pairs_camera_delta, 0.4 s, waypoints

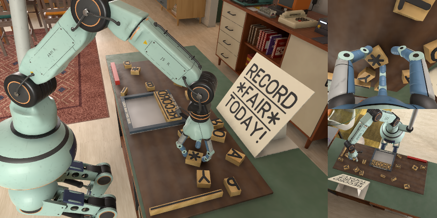R 107 144 816, 0 80 60, 98 -10 14, 52, tips 0 -34 147, 27 16 146, -31 19 147. Base. Camera 1435, 0 -80 -60

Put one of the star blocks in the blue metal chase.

position x=+0 y=-8 z=-6 grip=-16 thumb thumb_x=+0 thumb_y=+7 thumb_z=-3 index index_x=-6 index_y=-3 index_z=-2 middle middle_x=+8 middle_y=-7 middle_z=-3 | base forward=+0 left=+0 turn_left=+0.0
